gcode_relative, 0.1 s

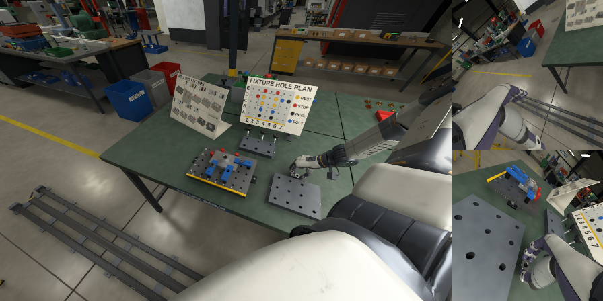R 328 -540 879, 0 0 -100, 87 49 0, 17, tips 15 30 124, 24 62 125, 6 62 125, -10 40 63, -21 39 57. L 412 464 1216, 0 0 -100, -100 0 0, 96, tips 15 12 123, 21 -106 124, 4 -106 125, -13 -107 122, -28 -104 102. Base. Head -28 47. Camera 121 -37 1496, 61 -32 -73, -47 -88 0

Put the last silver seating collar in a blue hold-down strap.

T1 G91 G1 X0.0 Y0.0 Z0.0 A0.0 B0.0 C0.0 S2.2
